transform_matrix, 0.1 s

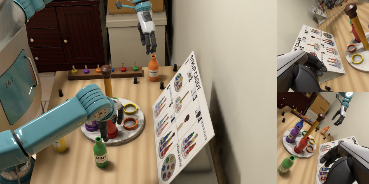R 510 -145 247, 0 0 -100, 11 99 0, 59, tips 15 10 124, 21 84 125, 4 84 125. L 513 336 224, 0 -1 -100, -57 82 0, 49, tips 15 -15 125, 24 -79 126, 6 -79 126. Base. Camera 789 -874 1026, -20 74 -64, 97 23 -4
right matrix: -0.994 0.114 -0.001 0.510 0.114 0.994 0.002 -0.145 0.001 0.002 -1.000 0.247; gripper: 0.059; thumb: 0.015 0.010 0.124; index: 0.021 0.084 0.125; middle: 0.004 0.084 0.125
left matrix: -0.819 -0.574 -0.001 0.513 -0.574 0.819 -0.007 0.336 0.005 -0.005 -1.000 0.224; gripper: 0.049; thumb: 0.015 -0.015 0.125; index: 0.024 -0.079 0.126; middle: 0.006 -0.079 0.126
base: 0.000 0.000 0.000

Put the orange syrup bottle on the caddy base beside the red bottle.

right matrix: -0.994 0.113 -0.001 0.510 0.113 0.994 0.001 -0.146 0.001 0.001 -1.000 0.247; gripper: 0.060
left matrix: -0.877 -0.481 0.001 0.518 -0.481 0.877 0.007 0.382 -0.004 0.006 -1.000 0.205; middle: 0.006 -0.078 0.126
